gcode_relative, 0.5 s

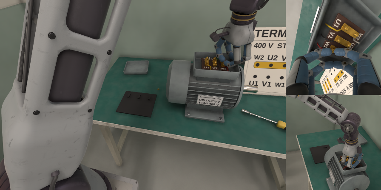R 816 -372 229, 14 -7 -99, 86 50 9, 5, tips 19 -11 130, 18 10 130, -18 6 129, -18 -6 129. Base. Camera 275 -215 535, 70 23 -68, 25 -96 -7

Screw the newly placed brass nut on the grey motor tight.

G91 G1 X-5.6 Y-2.1 Z1.1 A2.6 B-5.1 C-16.4 S0.0
